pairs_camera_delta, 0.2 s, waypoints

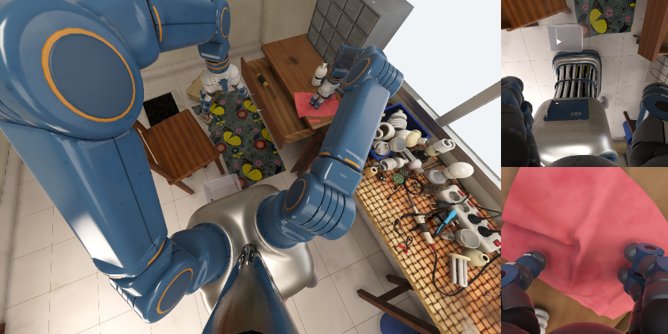R 358 -334 833, -2 39 92, -80 54 -25, 75, tips 0 -50 116, 15 48 118, -15 48 118. L -84 -222 544, 0 36 93, 93 -34 13, 115, tips 0 72 116, 15 -71 117, -15 -71 117. Camera 813, 0 -36 -93

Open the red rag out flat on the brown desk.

R: position x=+3 y=+1 z=+6 rotation rx=-0.7 ry=-0.6 rz=+0.1 grip=+25 thumb thumb_x=+0 thumb_y=-18 thumb_z=-2 index index_x=+0 index_y=+7 index_z=+0 middle middle_x=+0 middle_y=+7 middle_z=+0 | L: position x=+1 y=-1 z=+1 rotation rx=+0.0 ry=+0.0 rz=+0.0
